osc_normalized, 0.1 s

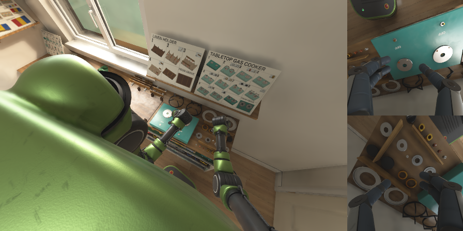R 590 -5 955, 5 1 -100, -85 53 -4, 60, tips 0 -39 145, 12 38 146, -12 38 146. L 430 281 1000, 12 2 -99, 21 98 4, 60, tips 0 39 145, 12 -38 146, -12 -38 146. Base. Head 39 60. Camera 85 44 1812, 39 32 -86, 63 -77 0

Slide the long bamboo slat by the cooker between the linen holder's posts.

[0.007, -0.009, -0.003, -0.004, 0.008, 0.094, 0.04, 0.000, 0.000, 0.000, 0.000, 0.000, 0.000, 0.000, 0.000, 0.000, 0.003, 0.013, 0.001, -0.005, 0.026, -0.068, 0.05, 0.000, 0.000, 0.000, 0.000, 0.000, 0.000, 0.000, 0.000, 0.000, 0.000, 0.000, 0.000, 0.000, 0.000]
